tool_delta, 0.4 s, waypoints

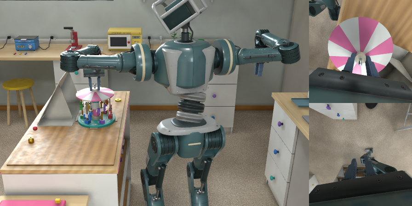R 570 607 1927, 0 100 0, 25 0 -97, 24. L -323 685 1892, -1 100 1, -98 0 -19, 31. Base. Camera 887, 0 38 93, 100 0 0

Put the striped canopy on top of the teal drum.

R500500500 L500500489499501500513 B500500500
